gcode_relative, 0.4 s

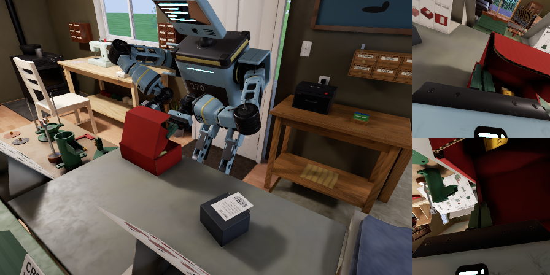R 505 -118 956, 92 -10 -39, 12 99 4, 2. L 504 84 954, 92 8 -39, 11 -99 5, 2. Base. Camera 1121 714 1424, -72 -50 -48, -58 82 2

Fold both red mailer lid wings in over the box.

T1 G91 G1 X-5.5 Y-0.1 Z-5.6 A0.1 B-4.1 C0.2 S3.5
T2 G91 G1 X-3.8 Y0.5 Z-6.6 A-0.1 B-3.8 C-0.4 S3.1
